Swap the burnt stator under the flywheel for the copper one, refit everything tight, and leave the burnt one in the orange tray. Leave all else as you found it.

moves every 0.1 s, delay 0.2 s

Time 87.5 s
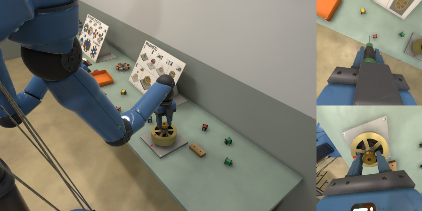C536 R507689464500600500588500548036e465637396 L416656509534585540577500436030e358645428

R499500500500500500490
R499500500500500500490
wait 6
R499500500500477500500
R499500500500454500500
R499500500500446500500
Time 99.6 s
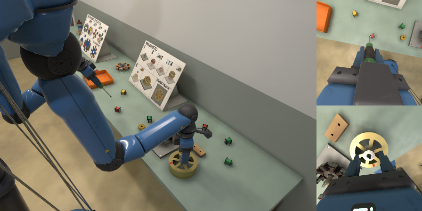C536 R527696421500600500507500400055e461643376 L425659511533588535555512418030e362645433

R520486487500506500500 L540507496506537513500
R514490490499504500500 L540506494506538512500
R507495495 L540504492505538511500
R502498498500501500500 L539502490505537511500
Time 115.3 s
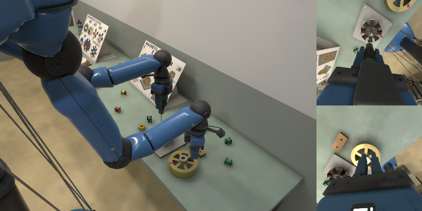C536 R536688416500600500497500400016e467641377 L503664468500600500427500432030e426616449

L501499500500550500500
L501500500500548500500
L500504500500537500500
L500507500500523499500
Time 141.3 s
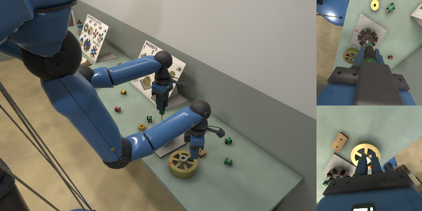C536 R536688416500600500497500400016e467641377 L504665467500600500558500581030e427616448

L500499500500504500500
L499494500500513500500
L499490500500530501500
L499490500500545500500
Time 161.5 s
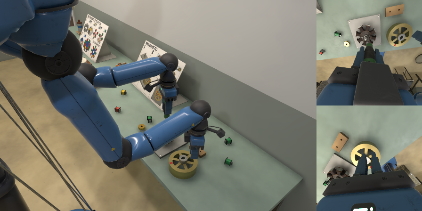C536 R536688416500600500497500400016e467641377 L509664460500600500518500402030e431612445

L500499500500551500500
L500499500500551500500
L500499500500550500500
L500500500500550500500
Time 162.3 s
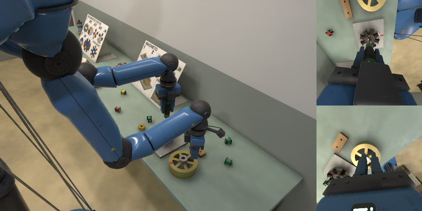C536 R536688416500600500497500400016e467641377 L509664460500600500402500480030e431612446

L500507500500524500500
L499505500500511500500
L499504500500503500500
hold
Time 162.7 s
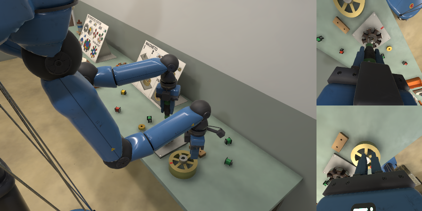C536 R536688416500600500497500400016e467641377 L510665460500600500404500529030e431611446

hold
L499504500500477500500
L498504500500454500500
L498504500500446500500
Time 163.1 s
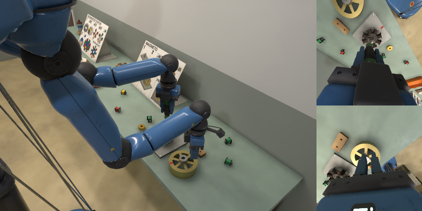C536 R536688416500600500497500400016e467641377 L510665460500600500403500525030e431611446

L498504500500445500500
L499504500500445501500
L499504500500445501500
L499504500500445500500
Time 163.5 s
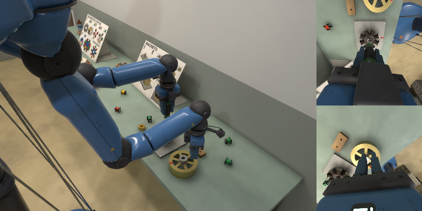C536 R536688416500600500497500400016e467641377 L509665460501600500415501448030e431612445

L499504500500445500500
L499504500500445500500
L499504500500445500500
L499504500500445500500
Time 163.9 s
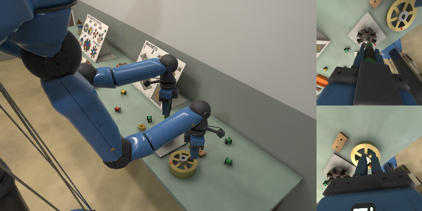C536 R536688416500600500497500400016e467641377 L509665460500600500480500402030e431612445

L499504500500445501500
L499503500500445501500
L499503500500445501500
L499503500500445500500
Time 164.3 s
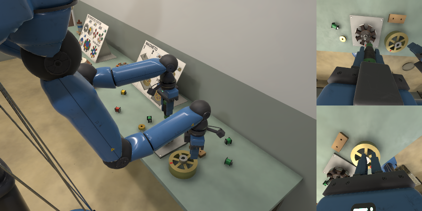C536 R536688416500600500497500400016e467641377 L509665459500600500558500419030e431612445

L499503500500445500500
L500503500500445501500
L500503500500445501500
L500503500500445501500
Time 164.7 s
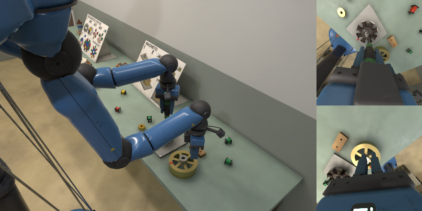C536 R536688416500600500497500400016e467641377 L509665459501600500599499487030e431612445

L499503500500445500500
L499503500500446500500
L499503500500445500500
L499503501500445501500
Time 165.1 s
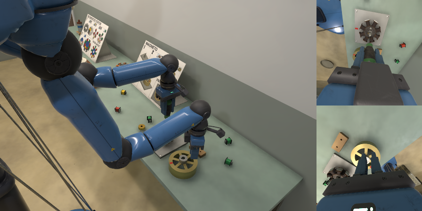C536 R536688416500600500497500400016e467641377 L510665459500600500577500564030e431612445

L499503501500450501500
L499499500500476501500
L499495500500505500500
L499495500500529500500
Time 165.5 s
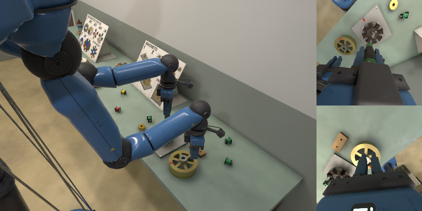C536 R536688416500600500497500400016e467641377 L510665459500600500516500599030e431611445

L499497499500543500500
L499498499500549500500
L499499499500550500500
L499500500500550500500
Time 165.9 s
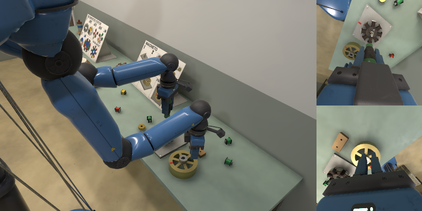C536 R536688416500600500497500400016e467641377 L510664459500600500560500580030e431612445

L500500500500551500500
L500500500500551500500
L499499500500550500500
L499499500500550500500
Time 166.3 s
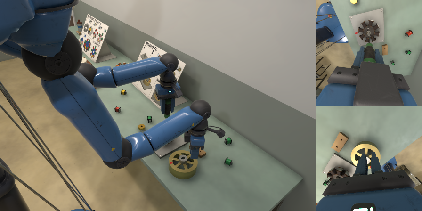C536 R536688416500600500497500400016e467641377 L509664459500600500599500516030e431612445

L499499500500550500500
L499499500500551500500
L499500500500551500500
L499500501500551500500
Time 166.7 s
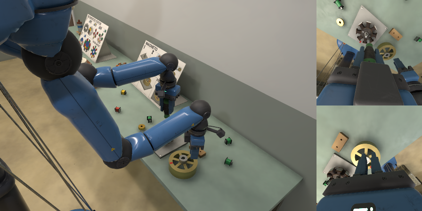C536 R536688416500600500497500400016e467641377 L509664459500600500582500442030e431612445

L499499501500550500500
L500499500500550500500
L500499500501551500500
L500499501501551500500
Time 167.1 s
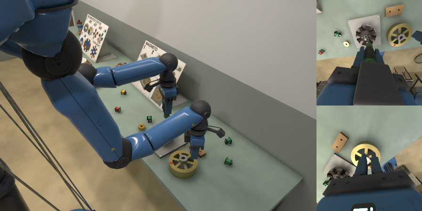C536 R536688416500600500497500400016e467641377 L509664460500600500518500402030e430612445

L500500501500550500500
L500500500500550500500
L500499500500550500500
L500499500500550500500
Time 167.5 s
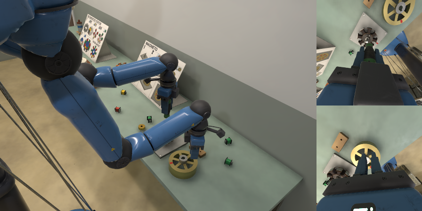C536 R536688416500600500497500400016e467641377 L509664460500600500444500417030e431612446

L501499500500551500500
L501500500500551500500
L500500500500548500500
L500504500500536500500
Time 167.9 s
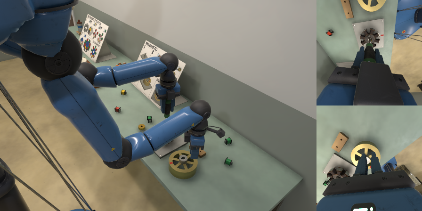C536 R536688416500600500497500400016e467641377 L510664460500600500402500480030e431612446

L500507500500523500500
L500505500500512500500
hold
hold
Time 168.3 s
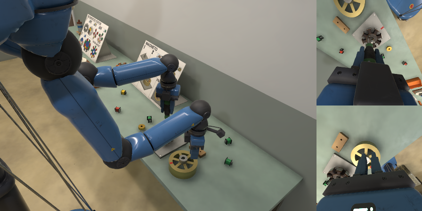C536 R536688416500600500497500400016e467641377 L510665460500600500404500528030e431611446

hold
L499503500500476500500
L498504500500454500500
L498504500500446500500
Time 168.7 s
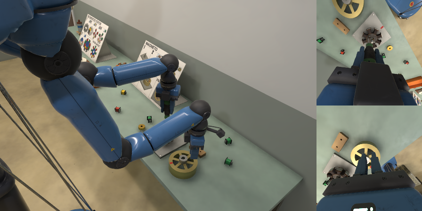C536 R536688416500600500497500400016e467641377 L510665460500600500403500525030e431611446

L498504500500445500500
L499504500500445500500
L499504500500445501500
L499504500500445501500
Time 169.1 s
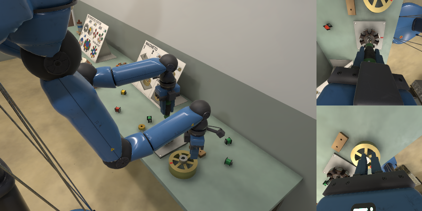C536 R536688416500600500497500400016e467641377 L509665460501600500415501448030e431612446

L498504500500445501500
L498503500500445500500
L498503500500445500500
L499503500500445501500
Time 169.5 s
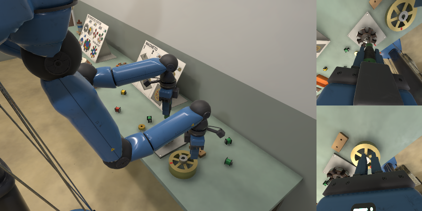C536 R536688416500600500497500400016e467641377 L509665460500600500480500402030e431612446

L499504499500445501500
L499504499500446501500
L499504499500446501500
L500504500500445501500
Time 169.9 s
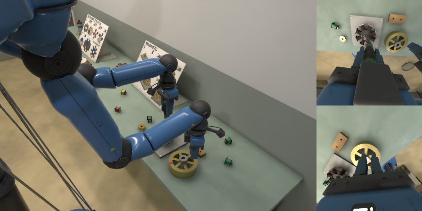C536 R536688416500600500497500400016e467641377 L509665459501600500558500419030e430613445

L500504500500445501500
L499504500500445501500
L499504500500445500500
L499504500500445500500
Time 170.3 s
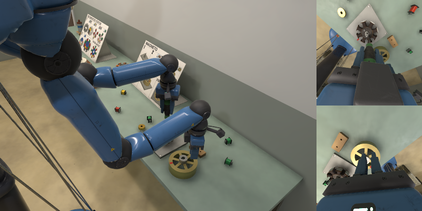C536 R536688416500600500497500400016e467641377 L509665459500600500599500487030e431612445

L499504500500445501500
L500504500499445501500
L499504500499445501500
L499504500500445500500
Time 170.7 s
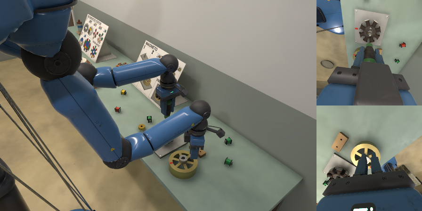C536 R536688416500600500497500400016e467641377 L510665459500600500577500563030e431612445

L499503500500450500500
L499500500500475501500
L499496500500505501500
L499495500500529501500
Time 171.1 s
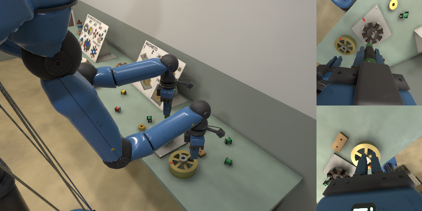C536 R536688416500600500497500400016e467641377 L510665459501600500516500599030e431612445

L499496500500543500500
L499498499500549500500
L498500499500550500500
L499500499500551500500
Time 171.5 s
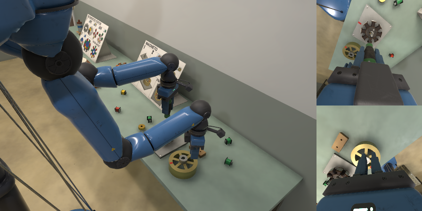C536 R536688416500600500497500400016e467641377 L510664459500600500560500580030e431612445

L500500500500551500500
L500499500500550500500
L499499500500550500500
L499499500500551501500
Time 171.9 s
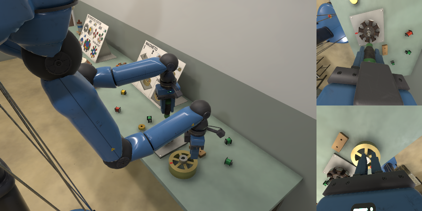C536 R536688416500600500497500400016e467641377 L509664459500600500599500516030e431612445

L499499500500551501500
L499499500500550500500
L499500501500550500500
L500500501500550500500
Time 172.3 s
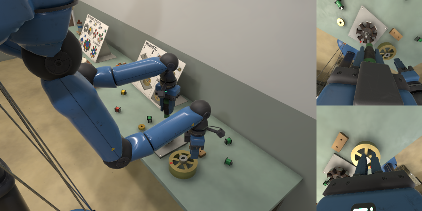C536 R536688416500600500497500400016e467641377 L509664459500600500581500442030e431612445

L500499500500551500500
L499499500500551500500
L499500501500550500500
L500500501500550500500
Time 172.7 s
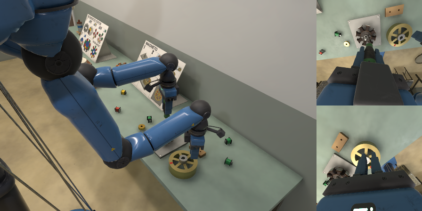C536 R536688416500600500497500400016e467641377 L509664460500600500518500402030e431612445

L500499500500551500500
L500499500500551500500
L500499500500550500500
L501499500500550500500
